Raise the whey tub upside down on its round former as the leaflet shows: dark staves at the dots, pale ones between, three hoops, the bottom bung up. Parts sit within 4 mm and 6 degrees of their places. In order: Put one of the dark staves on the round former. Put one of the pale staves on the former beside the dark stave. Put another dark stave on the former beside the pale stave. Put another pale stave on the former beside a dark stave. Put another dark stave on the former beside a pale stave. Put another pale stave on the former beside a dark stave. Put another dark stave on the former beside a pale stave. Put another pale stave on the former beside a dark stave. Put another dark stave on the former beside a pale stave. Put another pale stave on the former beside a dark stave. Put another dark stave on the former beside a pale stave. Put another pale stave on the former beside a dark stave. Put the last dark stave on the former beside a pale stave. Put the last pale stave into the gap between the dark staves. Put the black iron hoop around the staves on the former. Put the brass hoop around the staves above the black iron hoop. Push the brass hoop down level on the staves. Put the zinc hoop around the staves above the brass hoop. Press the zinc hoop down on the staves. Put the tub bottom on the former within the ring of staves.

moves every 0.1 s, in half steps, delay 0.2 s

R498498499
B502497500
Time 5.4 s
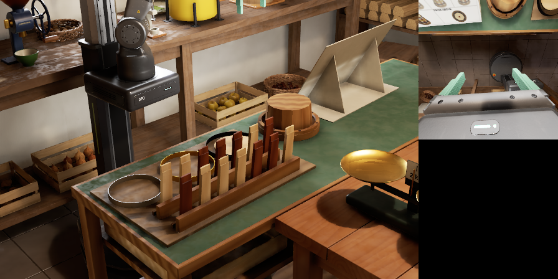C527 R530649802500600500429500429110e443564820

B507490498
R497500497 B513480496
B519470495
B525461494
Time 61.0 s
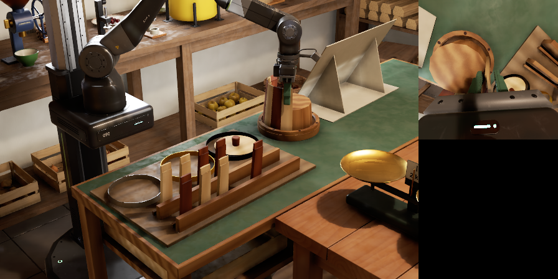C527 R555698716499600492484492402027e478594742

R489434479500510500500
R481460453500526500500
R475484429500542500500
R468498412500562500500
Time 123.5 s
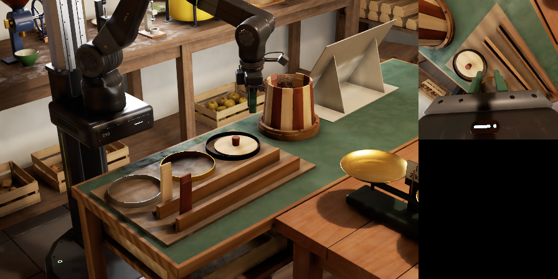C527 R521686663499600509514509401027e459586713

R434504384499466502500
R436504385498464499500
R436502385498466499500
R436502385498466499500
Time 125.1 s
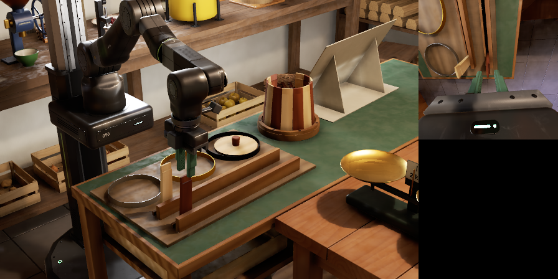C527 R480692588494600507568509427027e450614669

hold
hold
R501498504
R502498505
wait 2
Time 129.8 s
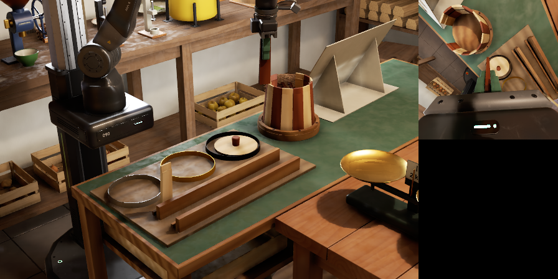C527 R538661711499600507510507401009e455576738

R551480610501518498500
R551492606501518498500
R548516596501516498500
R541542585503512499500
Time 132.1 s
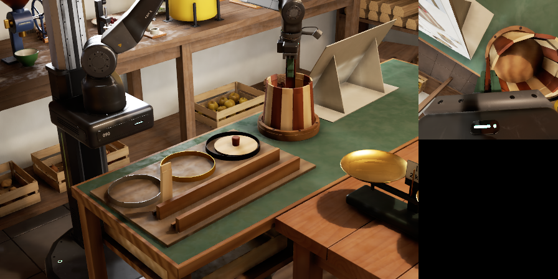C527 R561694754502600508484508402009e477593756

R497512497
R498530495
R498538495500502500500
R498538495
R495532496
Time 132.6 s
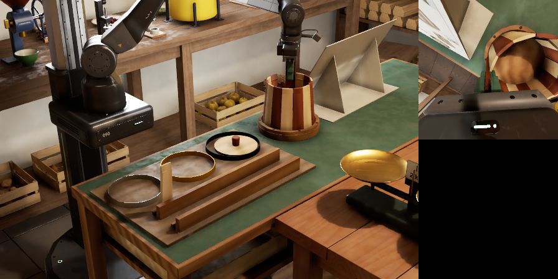C527 R561698753501600508484508402009e479595756

R496524499
R498514499
R498508499501500498518
hold
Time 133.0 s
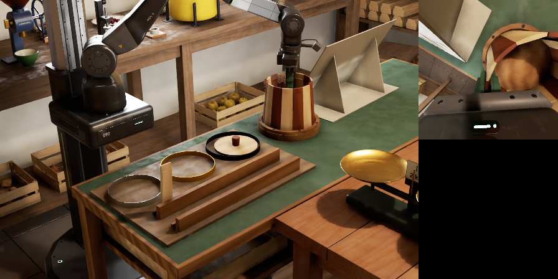C527 R561705753501600508483508402009e481598756

R496500499500500500500
hold
R497496501
R498480499
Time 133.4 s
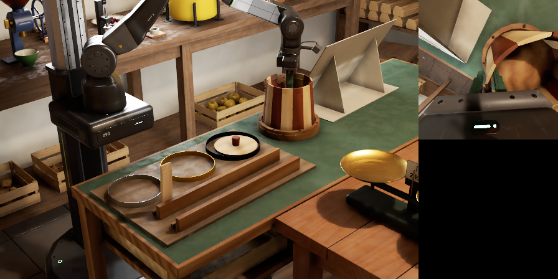C527 R561706752502600508483508402027e481598756

R497462497
R496436494
R495416492
R490416486
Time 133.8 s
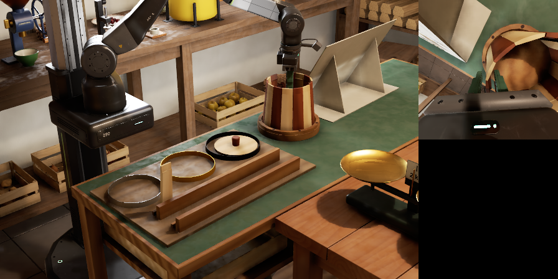C527 R560701752502600508483508402027e478595755

R482432474500498500500
R469456452500496500500
R455480430500494500500
R441494410500490500500
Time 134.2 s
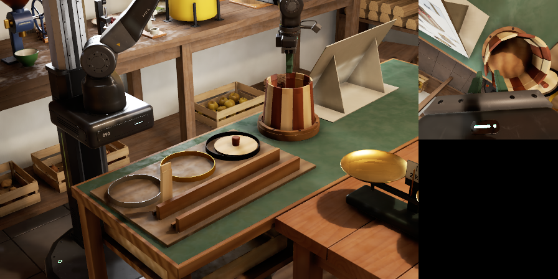C527 R558685748502600508484508402027e471588752

R433500399500486500500
R429502393499480502500
R429502391499478502500
R429502393500478500500
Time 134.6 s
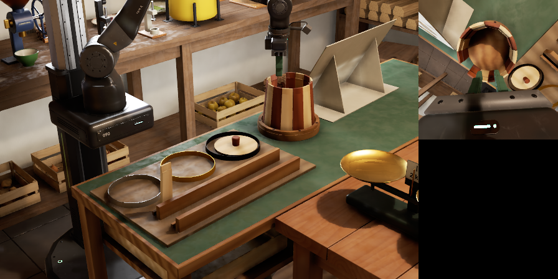C527 R546684728501600509492509401027e464582742

R429502393500476500500
R429502393498476499500
R429502393497476501500
R427502392499476502500
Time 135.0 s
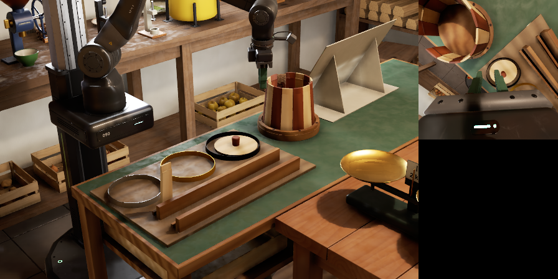C527 R531685704500600509510509401027e458579732

R429502391500478500500
R429502391498478499500
R429502393497476501500
R429502393499476502500
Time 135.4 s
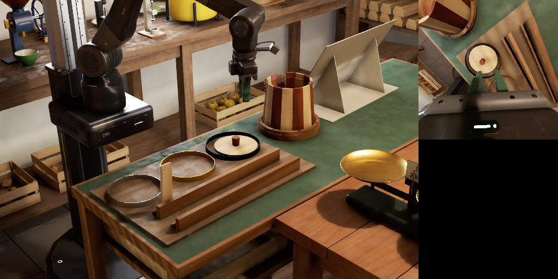C527 R516686681499600509527509404027e453578722

R429502393500478500500
R429502393498478499500
R429502393497476501500
R430502394499476502500
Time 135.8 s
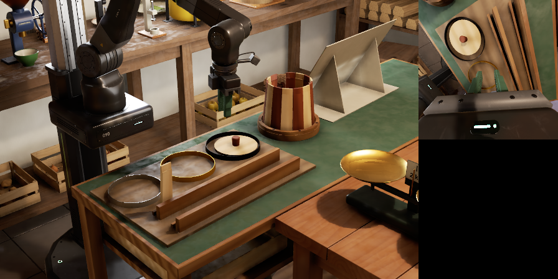C527 R503686660497600508541509409027e450580713

R431502392500478500500
R429502391498478499500
R429502393497480501500
R432502396499484502500
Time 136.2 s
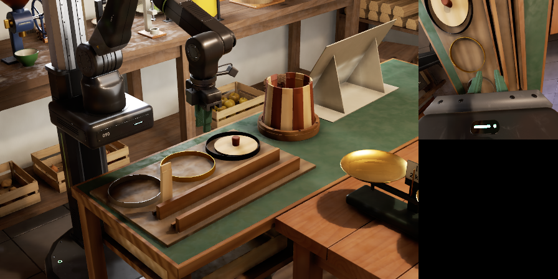C527 R486687634496600508558509419027e445585697

R435504399500488500500
R444504415498492499500
R456504435
R473510463
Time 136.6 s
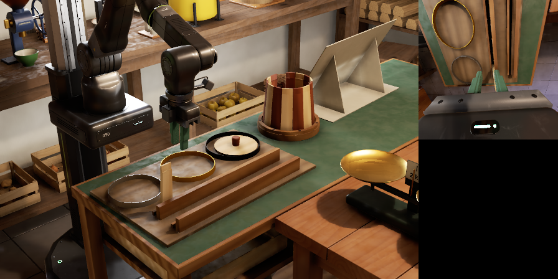C527 R471688611495600507567509426027e442592684

R485518482
R494512493
R497504501
hold
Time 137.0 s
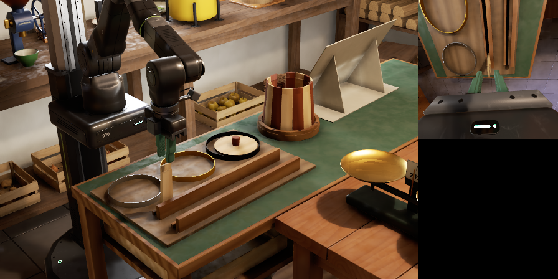C527 R466691603495600506567508427027e441595680

hold
hold
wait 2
R501500503
hold
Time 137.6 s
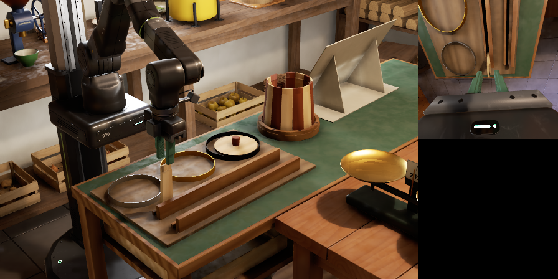C527 R466691603494600506567508427027e441595680

R501498503
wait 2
R499516504500498500500
R496536505
R496560505
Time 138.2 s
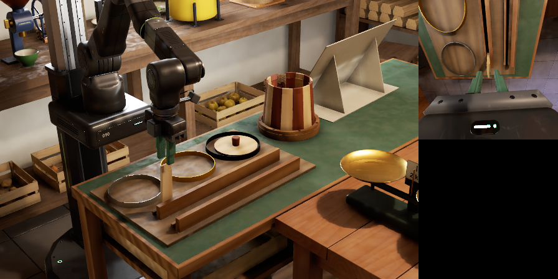C527 R467691604495600506567508427027e441596680

R495572507
R495566507
R496546505500500500473
R497522503
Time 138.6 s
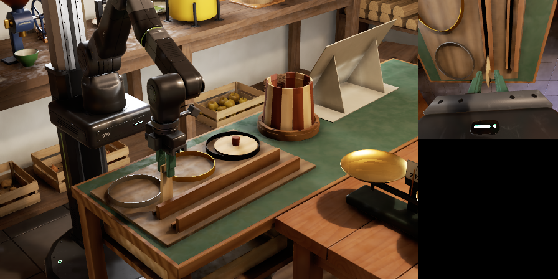C527 R466705604494600506568509427027e443600676

hold
hold
hold
hold
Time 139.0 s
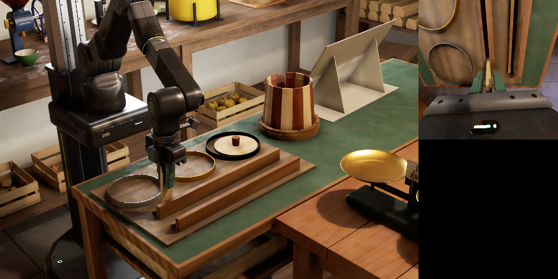C527 R465709605494600506568509427009e444601675

R499496502
R499482502
R499466504
R491448512
R483438524
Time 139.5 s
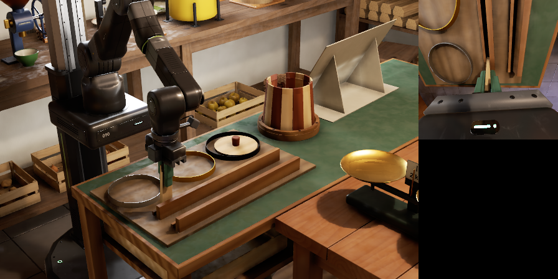C527 R465707605494600506568509427009e443600676

R478436543
R484442562
R509454580500502500500
R534466593500504500500
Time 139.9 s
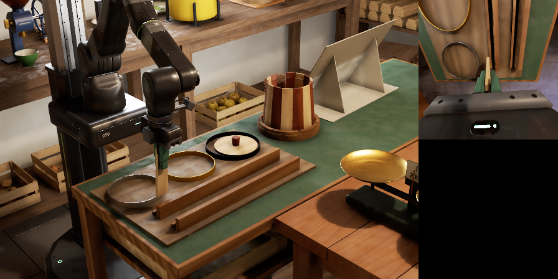C527 R462696609495600506568508427009e439592682

R552474602501506503500
R561476607502508501500
R564476611500510500500
R563474613500510500500
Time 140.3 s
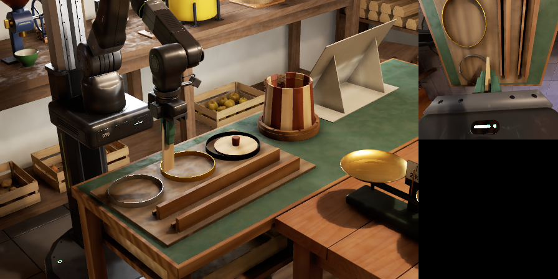C527 R470688631494600506565509425009e439580700

R563474613501510498500
R562476610501512498500
R562476610503512499500
R564476611502510501500
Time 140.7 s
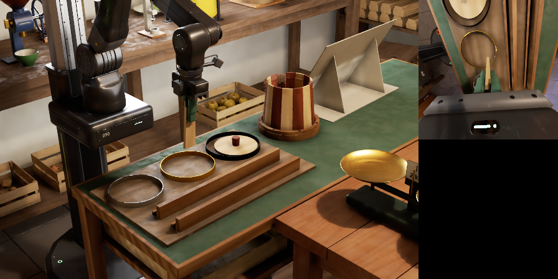C527 R484683655495600506559508420009e440574716

R564476611502510501500
R562474610501512498500
R562474610501512498500
R562474610501510498500
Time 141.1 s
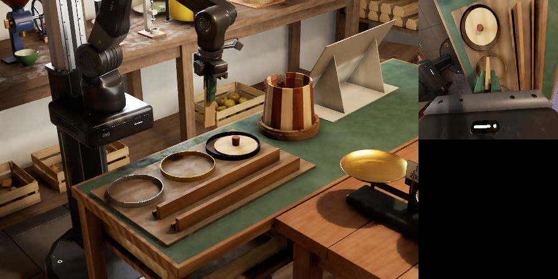C527 R497678679495600507552508415009e440571727

R564476611503510499500
R564476611502512501500
R564476609500512500500
R562476610501510498500
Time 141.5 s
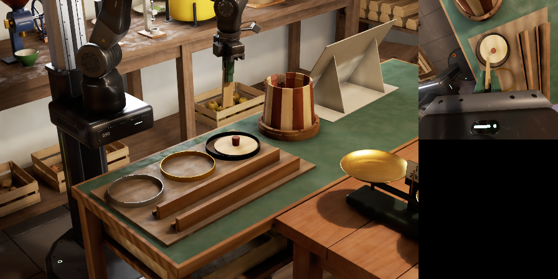C527 R511673702496600507545508411009e442570737

R562476610503510499500
R563476608503510499500
R564476609501510498500
R563476608501510498500
